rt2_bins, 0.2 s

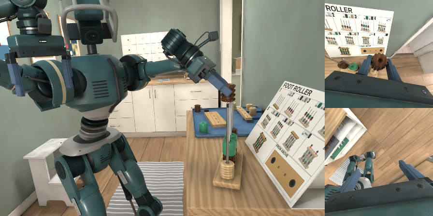R 259 -326 345, 0 0 -100, 0 -100 0, 110. L 599 6 294, 71 18 -68, 24 -97 0, 41. Base. Camera 807 -593 408, -57 78 -25, 81 58 -7

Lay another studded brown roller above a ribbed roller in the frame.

0 128 128 128 128 128 128 0 128 128 125 128 128 128 184 128 128 128
